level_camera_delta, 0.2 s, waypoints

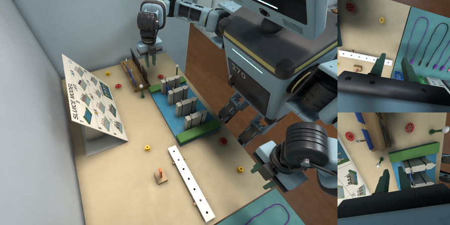R -83 555 738, 0 100 0, 90 0 43, 23. L 281 525 165, 1 100 0, 44 0 -90, 41. Base. Camera 757, 1 79 61, 100 -1 0

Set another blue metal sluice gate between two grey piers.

R458501532500500500500 L500500500 B500500500
